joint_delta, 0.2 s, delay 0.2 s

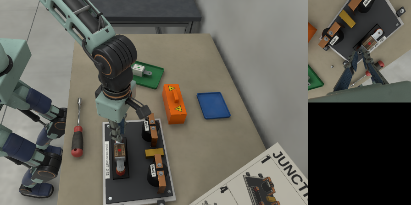R joints 15 32 -18 87 11 63 -15, 506 -257 87, 0 0 -100, -36 -93 0, 16. Torso joints 297. Camera 555 -620 674, 7 63 -77, 100 0 9

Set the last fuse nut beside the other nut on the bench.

R418519379502576511928500
